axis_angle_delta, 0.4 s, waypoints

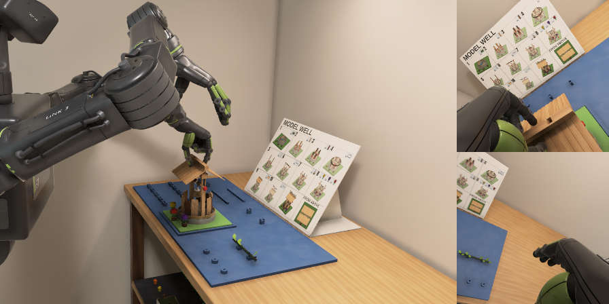R 426 9 393, 0 0 -100, 100 0 0, 96, tips 15 -12 123, 21 106 124, 4 106 125, -13 107 122, -28 104 102. L 465 344 195, 4 1 -100, -95 -30 -4, 15, tips 15 -26 124, 15 -68 125, 6 -44 72, -10 -41 63, -21 -40 56. Base. Camera 330 -1023 601, 16 95 -26, 99 -15 4

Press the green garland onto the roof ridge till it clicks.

right position: 0.0 0.0 0.0; rotation: 0.77 -0.64 0.01 0.1; thumb: 0.0 0.0 0.0
left position: 0.1 0.0 0.6; rotation: -0.48 0.41 0.77 0.7; gripper: 1.5; thumb: 0.0 0.0 0.0; index: 0.0 0.0 0.0; middle: 0.0 0.0 0.2; ring: 0.0 0.0 0.3; little: 0.0 0.1 0.3
base: 0.0 0.0 0.0
